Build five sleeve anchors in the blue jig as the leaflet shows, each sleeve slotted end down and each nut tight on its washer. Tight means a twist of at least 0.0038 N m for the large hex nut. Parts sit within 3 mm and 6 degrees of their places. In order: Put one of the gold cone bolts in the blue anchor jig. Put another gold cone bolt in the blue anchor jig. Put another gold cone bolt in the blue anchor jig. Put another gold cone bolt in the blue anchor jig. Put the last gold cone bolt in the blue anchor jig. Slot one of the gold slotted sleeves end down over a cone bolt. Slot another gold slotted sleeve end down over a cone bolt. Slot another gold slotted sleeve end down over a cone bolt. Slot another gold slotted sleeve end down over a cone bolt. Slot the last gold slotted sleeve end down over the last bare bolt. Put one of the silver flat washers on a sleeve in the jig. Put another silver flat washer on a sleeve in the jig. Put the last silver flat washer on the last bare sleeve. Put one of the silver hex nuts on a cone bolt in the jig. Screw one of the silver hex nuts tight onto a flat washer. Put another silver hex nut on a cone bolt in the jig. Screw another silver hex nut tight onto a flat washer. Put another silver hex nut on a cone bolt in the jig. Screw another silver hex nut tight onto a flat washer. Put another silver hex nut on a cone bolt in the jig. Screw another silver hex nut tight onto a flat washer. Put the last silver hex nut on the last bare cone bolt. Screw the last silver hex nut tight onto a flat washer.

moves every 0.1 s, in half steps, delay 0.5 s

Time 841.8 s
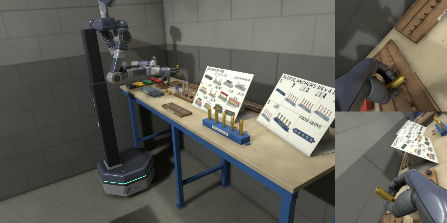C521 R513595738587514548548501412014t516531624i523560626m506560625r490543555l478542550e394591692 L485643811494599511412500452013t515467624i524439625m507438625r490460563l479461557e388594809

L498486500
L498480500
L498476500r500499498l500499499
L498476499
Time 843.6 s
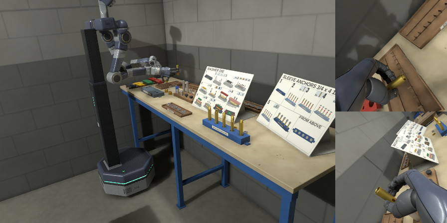C521 R513595738587514548548501412014t515531624i523560625m506561625r490543555l478542550e394591692 L485634811494599511412500452013t515467625i524439625m506439626r490458556l478458551e389594810

L496496501499498496500
L495492503497496495500
L490482509495494489500
L485474514494490483500
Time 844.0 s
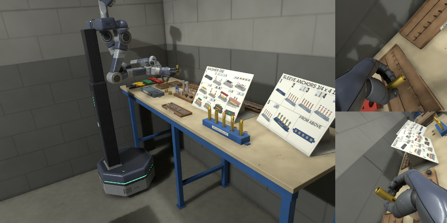C521 R513595738587514548548501412014t515531624i523560625m506561625r490543555l478542550e394592692 L485634811494599511412500452013t515467625i524439625m506439626r490458556l478458551e388594805

L480468519491486478500
L478462521488482474500
L477460524487482472500
L479460523489482472500
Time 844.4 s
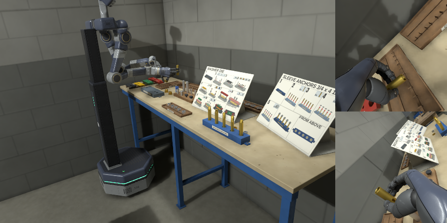C521 R513595738587514548548501412014t515531624i523560625m506561625r490543555l478542550e394591692 L485633811496599510413501450013t515467625i524439625m506439626r490458556l478458551e387595802

L477462524489482472500
L475464524489482472500
L473468527487482472500
Rt500508498m500496499 L472472529487482472500
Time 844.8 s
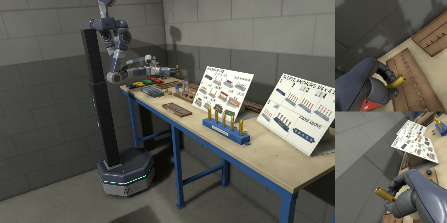C521 R513595738587514548548501412014t515531624i523560625m506561625r490543555l478542550e394591692 L482625815514599502421512440013t515467625i524439625m506439626r490458556l478458551e375597802

L468478532489480472500
L467482534489480472500
L465484537489482472500
L465486537487482472500
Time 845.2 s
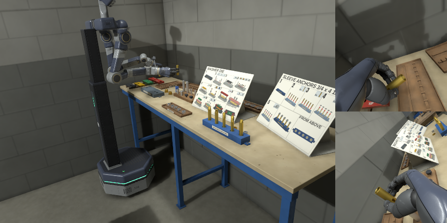C521 R513595738587514548548501412014t515531624i523560625m506561625r490543555l478542550e394591692 L478617821535593497434522428013t515467625i524439625m506439626r490458556l478458551e364597801

L465486535487482472500
L465486535489482472500
L465486537489480470500
L467486534489480470500
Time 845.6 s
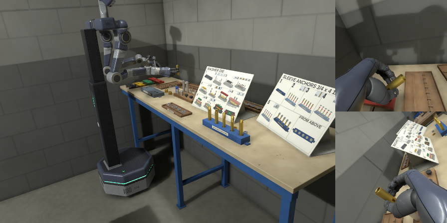C521 R513595738587514548548501412014t514531624i523560625m506561625r490543555l478542550e394591692 L473612827553585495449527418013t515467625i524439625m506439625r490458556l478458551e355596800

L467486534489482472500
L467486534487482472500
L467486532487482470500
L467486532489482470500
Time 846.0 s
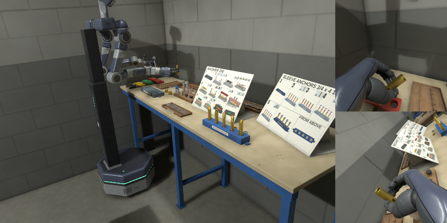C521 R513595738587514548548501412014t514531624i523560625m506561625r490543555l478542550e394591692 L465608837573569497469528409013t515467625i524439625m506439625r490458556l478458551e343593796

L467488534489482472500
L467488534487480472500e509494459
L469486534487480470500
L471488534487482470500
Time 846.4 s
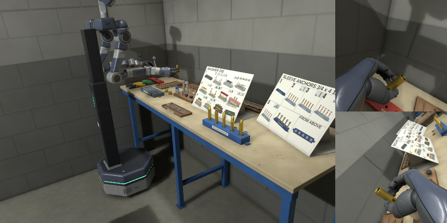C521 R513595738587514548548501412014t514531624i523560625m506561625r490543555l478542550e394591692 L459605844584554502486524404013t515467625i524439625m506439625r490458556l478458551e339591792

L474488529490484474500
L475488526491486478500
L480490521494490483500
Rt502509498 L489492513495492489500
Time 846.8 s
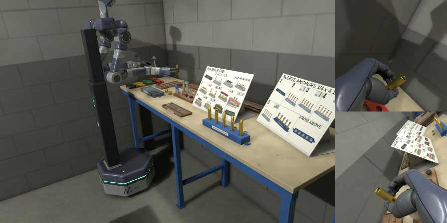C521 R513595738587514548548501412014t514531624i523560625m506561625r490543555l478542550e394592692 L452601853594532512507515401013t515467625i524439625m506439625r490458556l478458551e340589780

L493496506496496493500
R500500498
hold
hold
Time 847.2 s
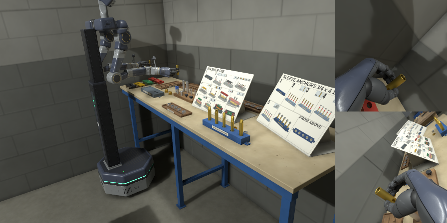C521 R513595738587514548548501412014t514531624i523560625m506561625r490543555l478542550e394592692 L447599859596517520519506402013t515467625i524439625m506439625r490458556l478458551e339588780

hold
B499497500
B495489500
B491479500
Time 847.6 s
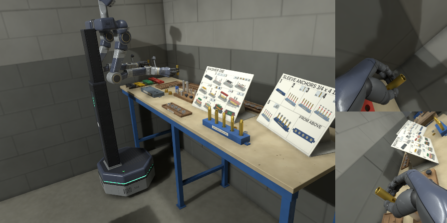C521 R513596738587514548548501412014t515531624i523560625m506561625r490543555l478542550e394592692 L446598861597512522522502403013t515467625i524439625m506439625r490458556l478458551e339589781

B487470500
B483462500
B480454501
B478448501
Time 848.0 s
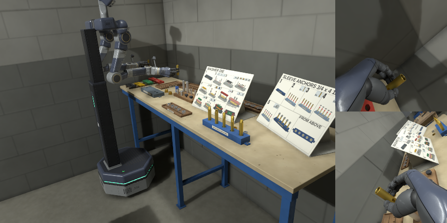C521 R513595737587514548548501412014t515531624i523560625m506561625r490543555l478542550e394592690 L446598860597512522522501403013t515467625i524439625m506439625r490458556l478458551e339589779

B476444500
B474441500
B474440501
B474441501
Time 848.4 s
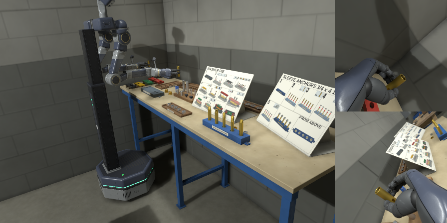C521 R515595718587514548548501412014t515531624i523560625m506561625r490543555l478542550e396592672 L447598841597512523522502403013t515467625i524439625m506439625r490458556l478458551e340588761

B475443500
B477446500
B479451500
B481458500
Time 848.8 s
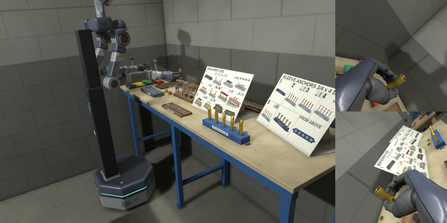C521 R517596694587514548548501412014t515531624i523560625m506561625r490543555l478542550e398592651 L449598817597512523523502403013t515467625i524439625m506439625r490458556l478458551e342589740

B485465500
B489474501
B493484501
B497493500
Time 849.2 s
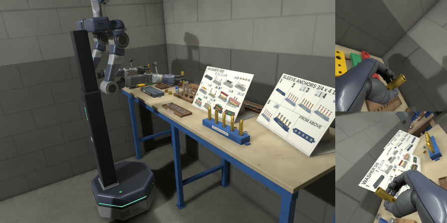C521 R519596666587513548548501412014t515531624i523560625m506561625r490543555l478542550e400592623 L452597789597512523523502403013t515467625i524439625m506439625r490458556l478458551e345589712

B500496499
B500493500
R500500498500502500500 B499488500
B499482500
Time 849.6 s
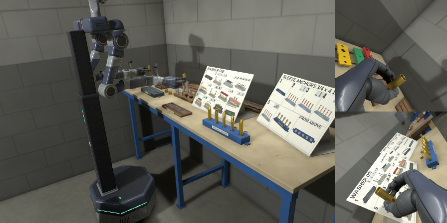C521 R521596650587513548548502413014t515531624i523560625m506561625r490543555l478542550e402592606 L453597773597512523523502403013t515467625i524439625m506439625r490458556l478458551e346589695

R502500489 B499475500
B499470500
R501500496 B499466500
B499461500
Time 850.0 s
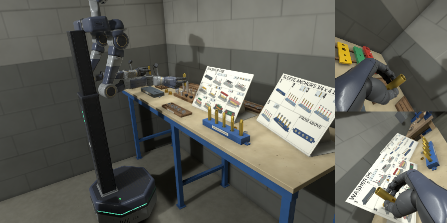C521 R522595649587514548548501412014t515531624i523560625m506561625r490543555l478542550e403592602 L454598772597512523523501403013t515467625i524439625m506439625r490458556l478458551e347589691

B499457500
B499453500
B498449500
B498445500
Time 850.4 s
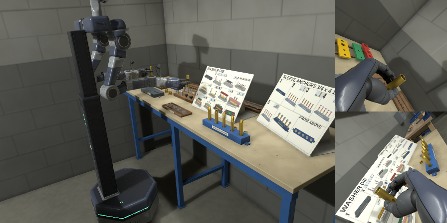C521 R527595638587514547548501412014t515531624i523560625m506561625r490543555l478542550e408592594 L459598761597512523523502403013t515467625i524439625m506439625r490458556l478458551e351589683

B498442500
B498439500
B498437500
B498435500
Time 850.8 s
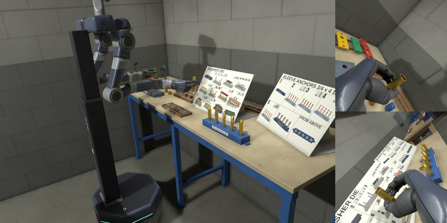C521 R537595618587514547548501412014t515531624i523560625m506561625r490543555l478542550e419592572 L469598741597512523523502403013t515467625i524439625m506439625r490458556l478458551e363589660

B497434500
B497433500
B498432500
B498431500
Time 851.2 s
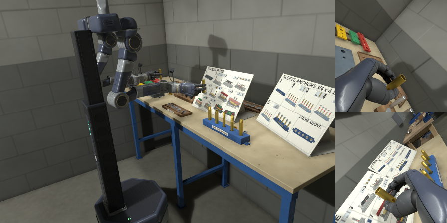C521 R548595597587514547548501412014t515531624i523560625m506561625r490543555l478542550e428592554 L480598720597512523523502403013t515467625i524439625m506439625r490458556l478458551e372589643

B498432500
B498433500
B498434500
B497436500
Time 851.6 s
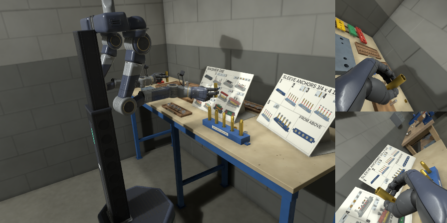C521 R561595570587514547548501412014t515531624i523560625m506561625r490543555l478542550e441592527 L493598693597512523523502403013t515467625i524439625m506439625r490458556l478458551e385589616

B498438500
B498441499
B498444499
B498447500
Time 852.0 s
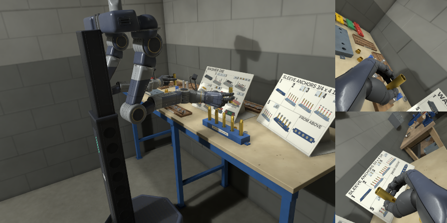C521 R577596540587514547548501412014t515531624i523560625m506561625r490543555l478542550e458592494 L509598663597512523523502403013t515467625i524439625m506439625r490458556l478458551e402589582

B498450501
B498454500
B499459500
B499464500
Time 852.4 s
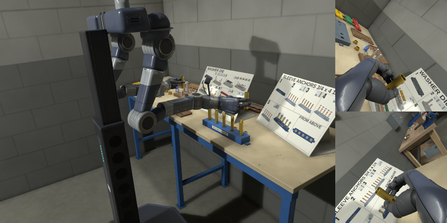C521 R587596518587514547547501412014t515531624i523560625m506561625r490543555l478542550e467592475 L520598641597512523523502403013t515467625i524439625m506439625r490458556l478458551e411589564

B499468500
Li500504499m500506497r500499499 B499473500
B499479500
B500484500
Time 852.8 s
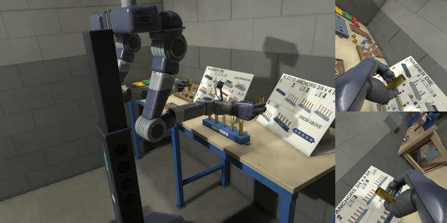C521 R597596499587514547548501412014t515531624i523560625m506561625r490543555l478542550e477592455 L529597622597512523523502403013t515467625i524439625m506439625r490458556l478458551e421589544

B500490500
B500495500
hold
hold
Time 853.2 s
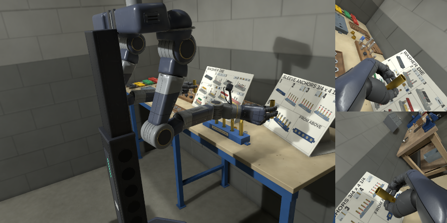C521 R603596487587514547548501412014t515531624i523560625m506561625r490543555l478542550e484592442 L535598610597512523523502403013t515467625i524439625m506439625r490457556l478458551e427589531

hold
hold
hold
R495500505
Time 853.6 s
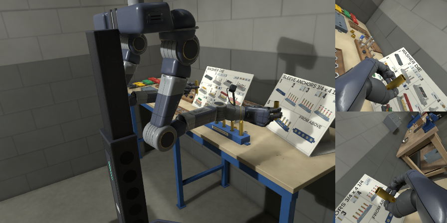C521 R604596483587514547548501412014t515531624i523560625m506561625r490543555l478542550e486592438 L537598607597512523523502403013t515467625i524439625m507439625r490457556l478458551e430589526

R487500515
R480502527
R474504537
R466504547
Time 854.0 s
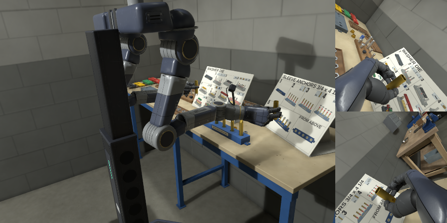C521 R604595484587514547548501412014t515531624i523560625m506561625r490543555l478542550e486592438 L537598607597512523523502403013t515467625i524439625m507439625r490457556l478458551e430589527

R461504552501502498500
R460504557
R458504559 Lt502490497i499505499
R458504559
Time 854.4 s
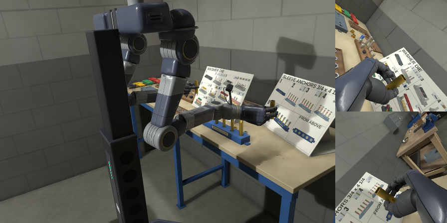C521 R601596488587514547547501412014t515531624i523560625m506561625r490543555l478542550e487592437 L537598607597512523523502403013t515467625i524439625m507439625r490457556l478458551e430589527

R458504559500502498500
R458504559
R460504559
R462506556502500500500
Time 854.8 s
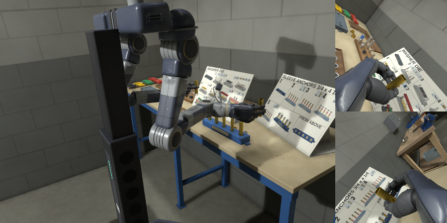C521 R593597500588512546547501412014t515531624i523560625m506561625r490543555l478542550e491593438 L537598607597512523523502403013t515467625i524439625m507439625r490457556l478458551e430589527

R461506554
R464508549500502500500
R469512542
R475516533
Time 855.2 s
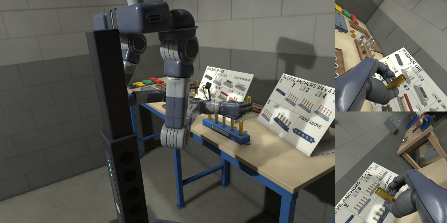C521 R584598514588512545546500411014t515531624i523560625m506561625r490543555l478542550e500596443 L537598607597512523523502403013t516467624i524439626m506439625r490457556l478458551e430589527

R483518523
R489518513
R491518506
R495516503
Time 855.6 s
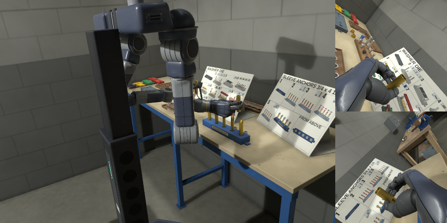C521 R576600526589511544544501410014t515531624i523560625m506561625r490543555l478542550e510597452 L537598607597512523523502403013t516467624i524439626m506439625r490457556l478458551e430589527

R498512500
R498506500
R498504499
hold
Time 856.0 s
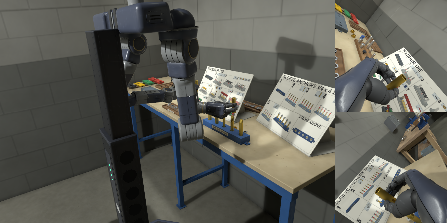C521 R573605531589511544544501410014t515531624i523560625m506561625r490543555l478542550e514597458 L537598607597512523523502403013t516467624i524439626m506439625r490457556l478458551e430589527

hold
R500498498
hold
Lt500490497i499505498m499505498
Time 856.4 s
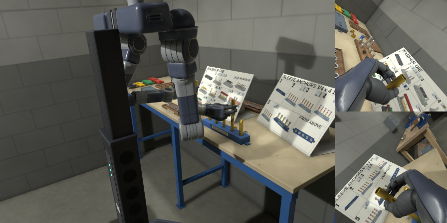C521 R573607531589511544545501410014t515531624i523560625m506561625r490543555l478542550e515597458 L537598607597512523523502403013t516467624i524439626m506439625r490457556l478458551e430589527

hold
hold
R499498496
hold
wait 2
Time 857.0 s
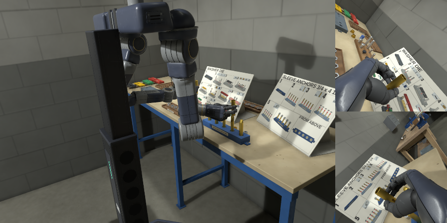C521 R573607531589511544545501411014t515531624i523560625m506561625r490543555l478542550e515597458 L537598607597512523523502403013t516467624i524440626m506439625r490457556l478458551e430589527

hold
R498500499
R496500501
R496500501
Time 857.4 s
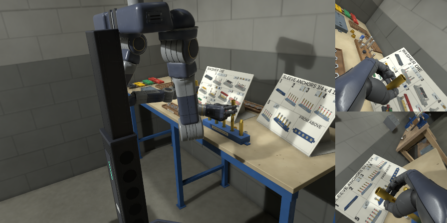C521 R573607531589511544545501411014t515531624i523560625m506561625r490543555l478542550e515597458 L537598607597512523523502403013t516467624i524440625m506439625r490457556l478458551e430589527

R496500501
R496502501
R496502499
R496500499 Lm500504499
R496500499
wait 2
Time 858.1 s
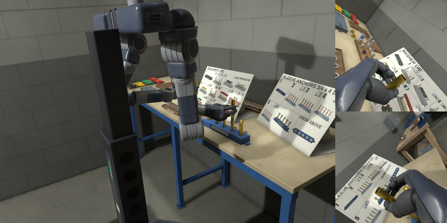C521 R573607531589511544545501411014t515531624i523560625m506561625r490543555l478542550e515597458 L537598607597512523523502403013t516467624i524440625m506439625r490457556l478458551e430589527

hold
hold
hold
R498500499
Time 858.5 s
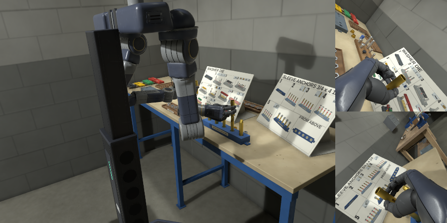C521 R572608532589511544545501411014t515531624i523560625m506561625r490543555l478542550e515597459 L537598607597512523523502403013t515467624i524440625m506439625r490457556l478458551e430589527

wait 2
R497500497
R497502497
R497504497
R500504498
R500504498
hold
R498502499
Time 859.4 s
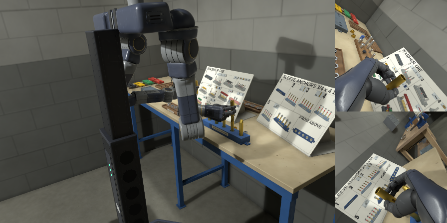C521 R572608532589511544545501411014t515531624i523560625m506561625r490543555l478542550e515597459 L537598607597512523523502403013t515467624i524440625m506439625r490457556l478458551e430589527

hold
hold
hold
R498500499
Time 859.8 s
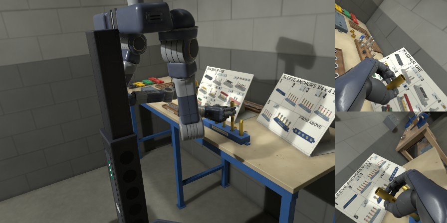C521 R572609531589511544545501411014t515531624i523560625m506561625r490543555l478542550e515597459 L537598607597512523523502403013t515467624i524440625m506439625r490457556l478458551e430589527

R498502499
R500504498
R499504496
R497506497
R498510499
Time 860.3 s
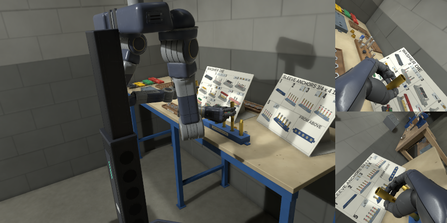C521 R572610531589511544545501411014t515531624i523560625m506561625r490543555l478542550e515597459 L537598607597512523523502403013t515467624i524440625m506439625r490457556l478458551e430589527

R498514499
R498516499
R498518499
R499520496
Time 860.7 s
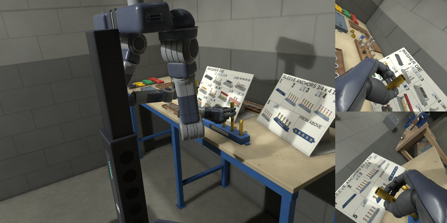C521 R572611531589511544545501411014t515531624i523560625m506561625r490543555l478542550e515597459 L537598607597512523523502403013t515467624i524440625m506439625r490457556l478458551e430589527

R500520498
R498522499
R498522499
R500520498
